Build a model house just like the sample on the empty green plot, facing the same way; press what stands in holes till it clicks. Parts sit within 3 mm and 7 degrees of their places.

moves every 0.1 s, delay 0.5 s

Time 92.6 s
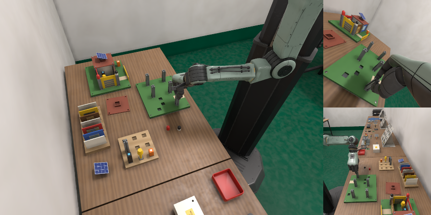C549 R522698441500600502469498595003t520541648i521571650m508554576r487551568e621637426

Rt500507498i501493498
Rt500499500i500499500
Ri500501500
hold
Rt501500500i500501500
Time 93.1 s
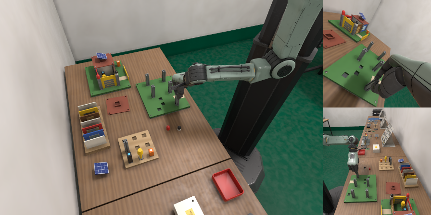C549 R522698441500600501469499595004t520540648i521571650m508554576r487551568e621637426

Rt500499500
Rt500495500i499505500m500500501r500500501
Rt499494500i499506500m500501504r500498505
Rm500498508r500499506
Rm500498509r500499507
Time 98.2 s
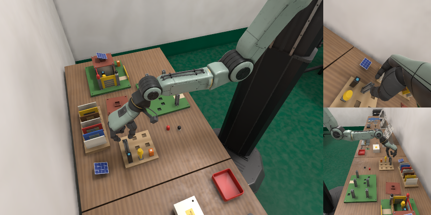C549 R462691370500600499404499473015t519532649i520580650m508552590r487548579e572628411

hold
hold
Rt500502500i500497500
Rt500505500i501493500
hold
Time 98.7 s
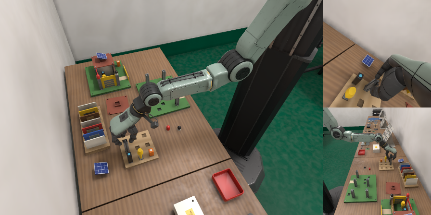C549 R462698370500600499404499473015t519532649i520580650m508552590r487548579e571628411

Rt500504500i501493500
Rt500504500i501494500
Rt500504500i501493500
Rt500503499i500495498
Rt500509497i501490496m500500497r500500498
Rt501515495i502486494m500499496r500500496
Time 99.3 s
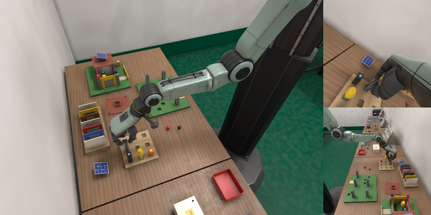C549 R462698370499600499404499473007t520537649i521574651m508552590r487548579e571628411

Rt502516495i503486495m500500496
R500499500i503485495m500500496r500500496
R500492500m500500496r500500497
R502484502m500500496r500500497
R508480513m500500496r500501497
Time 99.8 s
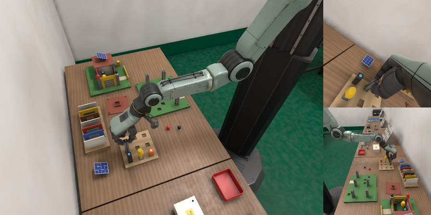C549 R462698370499600499404499473004t519538648i521569650m508552587r487548577e571628411

R515480526
R521486536m500500496r500501497
R524493542
R525498544500500500500m500501498r500501498
R525501544
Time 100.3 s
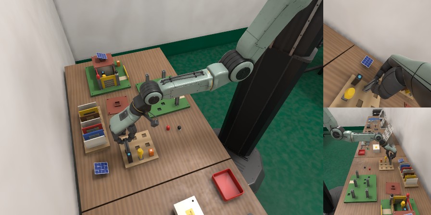C549 R463692373499600499404499473003t520539648i522570650m508552581r487549572e574629412

R525502544501499500500m500502499r500502499
R525502544
R525502544500500500500
R525503543500500500500
R524503541
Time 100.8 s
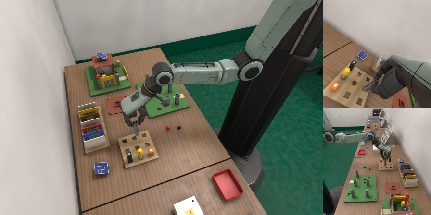C549 R475688392498600499404498473003t520539648i522570650m508553577r487550569e590635421

R523503539501500500500
R521504535
R518506531
R512508522
R506509512
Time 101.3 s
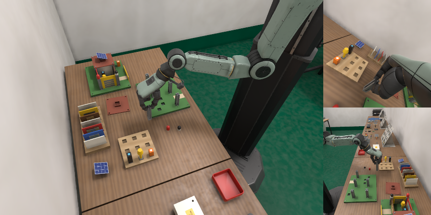C549 R489688416497600498404497472004t520539648i522570650m508554576r487552568e605637425

R503507504t503514496
R501502501
R500500500
hold
hold
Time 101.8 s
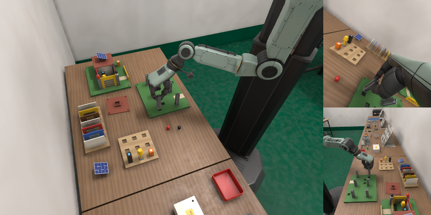C549 R498691432497600499404497472004t520539648i522570650m508554576r487552568e611637424

R500502500500502500500
R499504500501504500500
R500504500501503500500
R500502500
hold
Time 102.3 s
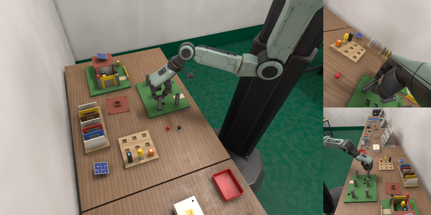C549 R498693432497600499404497472004t520539648i523570650m508554576r487552568e611637424

R500502500
R500504500
R500505500
hold
hold
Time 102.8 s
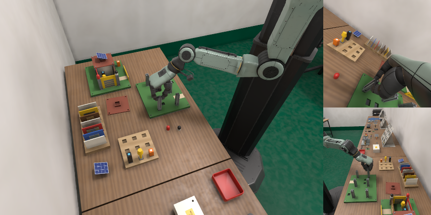C549 R498694432497600500403497476004t520539648i523570650m508554576r487552568e611637424

hold
R500503500
R500506500
R500507500
R500507500
hold
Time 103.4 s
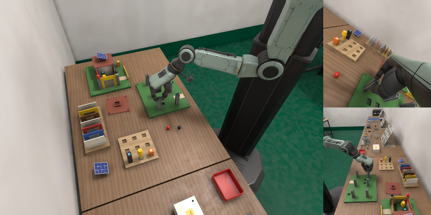C549 R498696433497600500403497475004t520539648i523570650m508554576r487552568e611637424

hold
hold
R501500500
R501497500
R500497500
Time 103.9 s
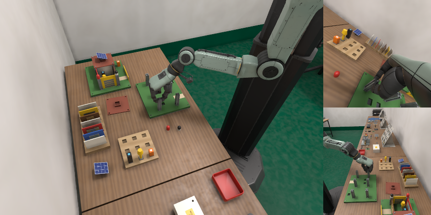C549 R498698433497600500403497475004t520539648i523570650m508554576r487552568e611637424

hold
Rt503515496
hold
Rt503511497i501488496
Rt501504499i500496499
